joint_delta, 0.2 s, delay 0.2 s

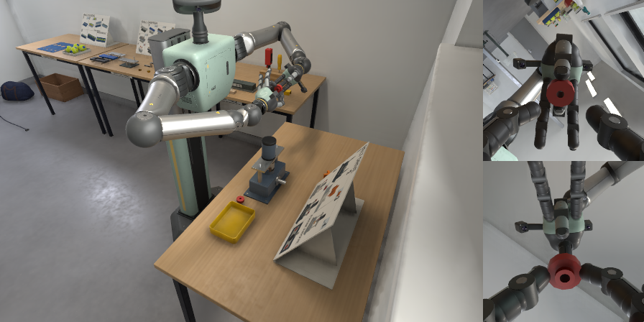R joints 96 67 -109 133 8 25 37, 408 -1 1147, 0 100 0, -70 0 71, 24, tips 0 -21 144, 23 83 144, 0 21 146, -23 79 145. L joints 107 76 -120 132 9 35 -52, 410 60 1150, 0 -100 0, 71 0 70, 39, tips 0 29 145, 23 -103 129, 0 -28 146, -23 -103 129. Torso joints 689. Base. Camera 822 -1021 1625, -40 69 -60, 88 48 -3

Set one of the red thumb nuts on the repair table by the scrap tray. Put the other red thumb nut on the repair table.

R501502500503500499499485t500523489i500505496m500463480r500500500 L501502500503499499499501t500500500i500500500m500500500r500500500 B534506482
